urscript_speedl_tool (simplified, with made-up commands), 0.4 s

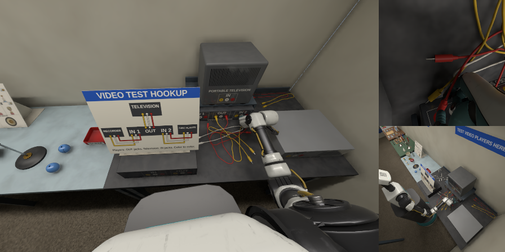R 373 623 533, 31 41 85, -64 76 -13, 2, tips 18 34 106, 18 58 108, 7 44 66, -10 42 59, -22 41 53. Base. Head -9 52. Camera 661, 0 80 60, 100 0 0

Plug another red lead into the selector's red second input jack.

speedl(in_tool([-0.010, 0.004, 0.007, 0.00, 0.00, 0.00]), a=5)
rq_move(255)
set_thumb([0.000, 0.000, 0.000])
set_index([0.000, 0.000, 0.000])
set_middle([0.000, 0.000, 0.000])
set_ring([0.000, 0.000, 0.000])
set_little([0.000, 0.000, 0.000])
set_base([0.000, 0.000, 0.000])
set_head([0.00, 0.00])
